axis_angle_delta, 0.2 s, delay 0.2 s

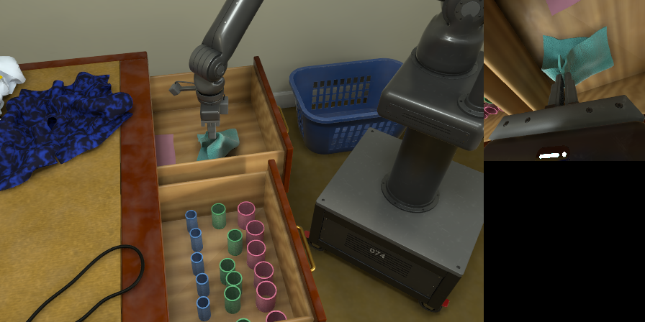R 483 478 140, 1 0 -100, 59 -81 1, 5. Camera -87 1171 977, 39 -57 -73, -83 -56 0

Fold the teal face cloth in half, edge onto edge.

position: -3.9 3.7 6.9; rotation: -0.79 -0.38 -0.48 2.1; gripper: 0.0
